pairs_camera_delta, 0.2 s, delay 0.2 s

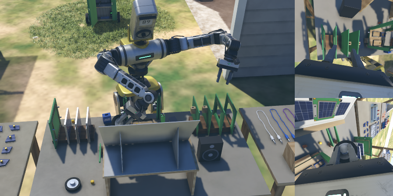R -128 126 1588, -69 63 36, -72 -52 -47, 25. L 426 -95 1784, -23 93 27, -97 -23 -4, 45. Base. Camera 1334, 0 -80 -61

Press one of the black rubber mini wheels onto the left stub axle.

R: position x=+0 y=+0 z=+0 rotation rx=+0.0 ry=-0.1 rz=+0.0 grip=-11 | L: position x=+1 y=+0 z=+0 | base forward=-2 left=+0 turn_left=+10.8
